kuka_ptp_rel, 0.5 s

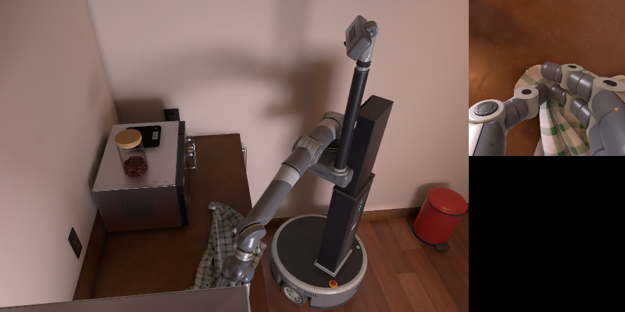R joints -100 69 -10 42 7 40 57, -43 914 972, -9 58 -81, 94 31 11, 0, tips 0 -9 174, 30 2 174, 0 13 179, -30 106 172. Torso joints 807. Camera -479 1373 2166, 50 -58 -64, -77 -64 -1

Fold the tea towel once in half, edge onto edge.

PTP_REL {A1 1.48, A2 -3.55, A3 -2.26, A4 2.56, A5 0.17, A6 -3.35, A7 2.49}
